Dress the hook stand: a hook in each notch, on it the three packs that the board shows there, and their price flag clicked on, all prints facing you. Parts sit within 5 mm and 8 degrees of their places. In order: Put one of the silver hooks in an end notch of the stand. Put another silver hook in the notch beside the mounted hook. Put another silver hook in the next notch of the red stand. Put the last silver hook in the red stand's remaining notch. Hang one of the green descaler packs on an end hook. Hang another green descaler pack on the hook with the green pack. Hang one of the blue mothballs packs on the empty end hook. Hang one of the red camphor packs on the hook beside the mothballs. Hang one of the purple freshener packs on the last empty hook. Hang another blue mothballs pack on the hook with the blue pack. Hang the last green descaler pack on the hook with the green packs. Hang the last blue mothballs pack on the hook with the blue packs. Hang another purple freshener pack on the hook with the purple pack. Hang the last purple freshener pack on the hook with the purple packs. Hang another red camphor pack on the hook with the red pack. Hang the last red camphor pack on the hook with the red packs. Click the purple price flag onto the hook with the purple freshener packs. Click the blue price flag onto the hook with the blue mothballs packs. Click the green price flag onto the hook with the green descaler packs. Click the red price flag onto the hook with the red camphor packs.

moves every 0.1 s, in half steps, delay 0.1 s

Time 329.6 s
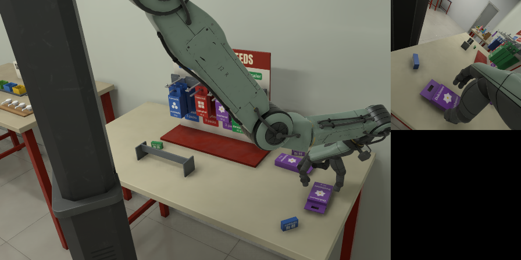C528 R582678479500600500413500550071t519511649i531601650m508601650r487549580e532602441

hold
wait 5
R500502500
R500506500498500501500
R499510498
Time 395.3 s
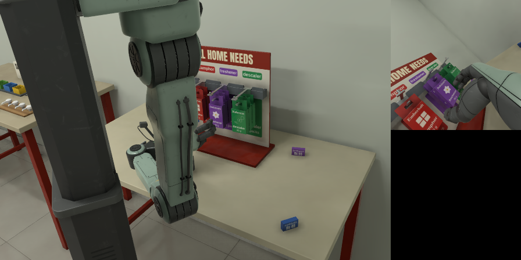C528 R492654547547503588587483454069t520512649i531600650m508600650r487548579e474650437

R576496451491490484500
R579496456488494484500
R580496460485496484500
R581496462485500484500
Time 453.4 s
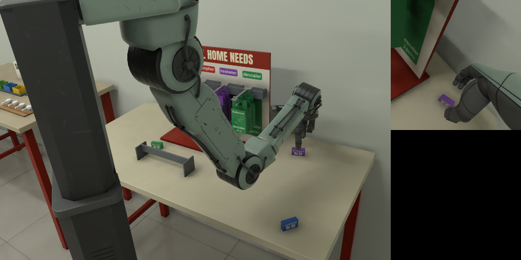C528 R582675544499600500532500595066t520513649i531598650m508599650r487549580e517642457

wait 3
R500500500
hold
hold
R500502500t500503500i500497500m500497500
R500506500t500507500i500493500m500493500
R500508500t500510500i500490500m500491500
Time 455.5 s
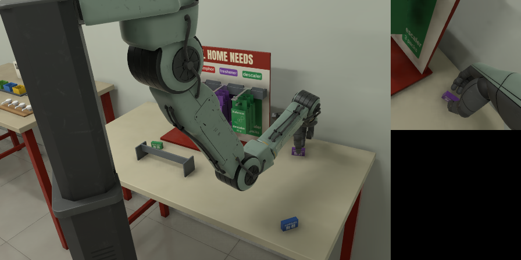C528 R582683544500600499531501595030t520531649i531581650m508581650r487548580e516642456

R500512500
R500512500
R500508500
hold
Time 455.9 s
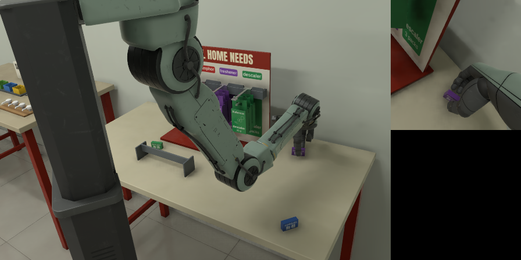C528 R582685544500600499531501595032t520531649i531581650m508582650r487548580e516642456

hold
Rt500501500i500499500
Rt500505500i500496500m500497500
Rt500506500i500495500m500495500
Rt500506500i500495500
Rt500505500i500495500m500495500
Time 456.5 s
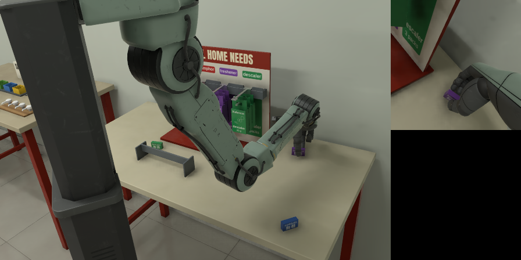C528 R582686544500600499531501595025t520535649i531578650m508579650r487548580e515643456

Rt500505500i500495500m500495500
Rt500505500i500494500m500495500
Rt500505500i500494500m500495500
Rt499500500i500499500m500495500
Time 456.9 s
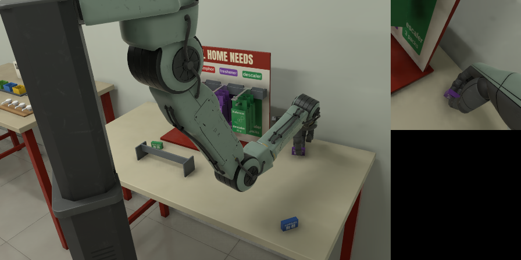C528 R582686544500600499531501595013t520541649i531572650m508573650r487548580e515643456

Rt500506498i499497499m500498499
Rt501516494i498493497m500495497r500500497
Rt502524491i498489496m499492495r500500496
Rm499490495
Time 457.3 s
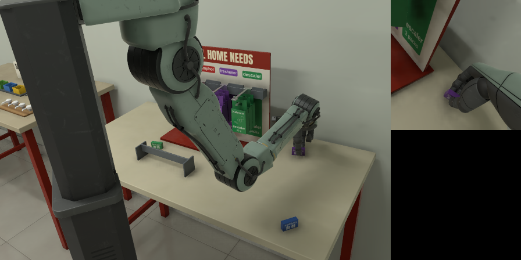C528 R582686544500600499531501595010t520542649i531570650m508571650r487548579e515643456

Rt503522492i498488495r500500497
Rr500500497
Ri498488496r500500497
Rr500501497
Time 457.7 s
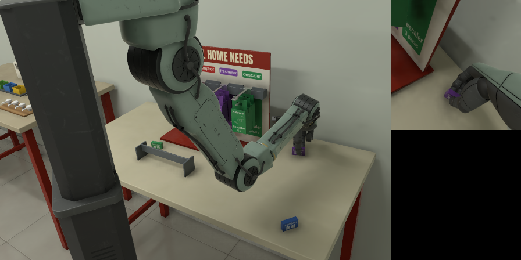C528 R582686544500600499531501595008t519543648i531570650m508571649r487548574e515643456

Rr500501497
hold
R500498500r500501497
R500488500e500486500
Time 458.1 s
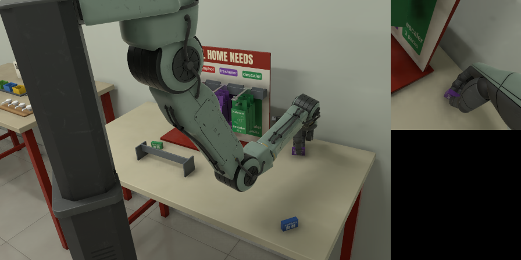C528 R582686544500600499531501595008t519543648i531570650m508571649r487549571e515643456

R500474500e500472500
R500462500r500502498e500462500
R499452498e500460500
R500448500e501458502
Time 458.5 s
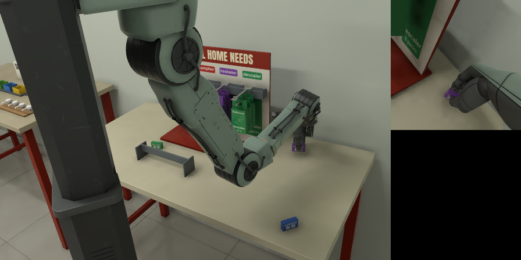C528 R582680544500600499531501595008t519543648i531570650m508571649r486551568e515637456

R500456500e501458502
R500458500e500458500
R500458500e500458500
R500460500e500458500
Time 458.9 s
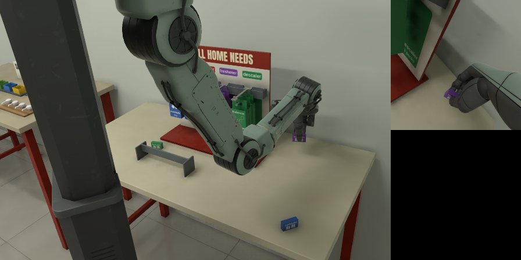C528 R582670544500600499531501595008t519543648i531570650m508571649r486552567e516628456

R500458500e500458500
R500458500e500458500
R500458500e500458500
R500458500e500458500
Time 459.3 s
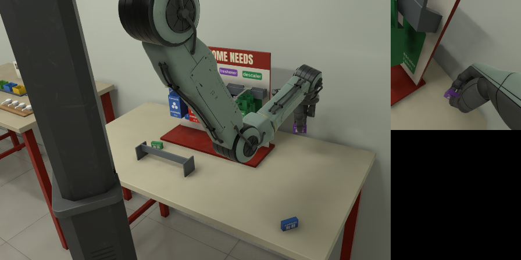C528 R582660544500600499531501595008t519543648i531570650m508571649r486552567e516619456

R500460500e500460500
R500468500e499462498
R500480500e499466498
R500492500
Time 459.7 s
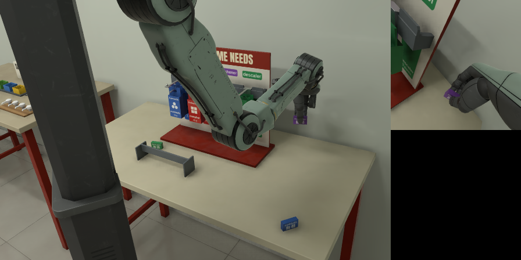C528 R582652544500600499531501595008t519543648i531570650m508571649r486552567e516610456

hold
hold
hold
R499496498
